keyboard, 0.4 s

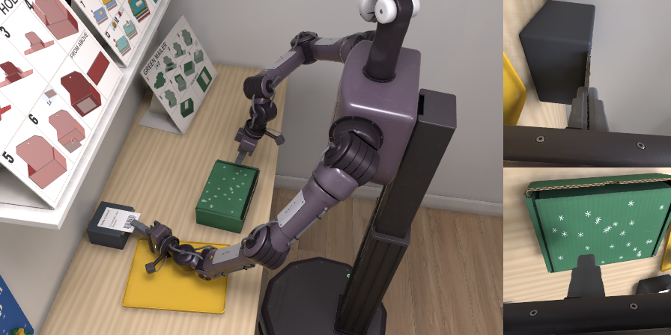R 17 1186 1138, -32 94 -10, -18 -16 -97, 0. L -299 1272 929, -81 4 58, -4 -100 1, 0. Base. Camera 1349, 4 73 68, 100 -5 0

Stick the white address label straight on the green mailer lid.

R> a1 L> d16 r26 s3 k1 l6
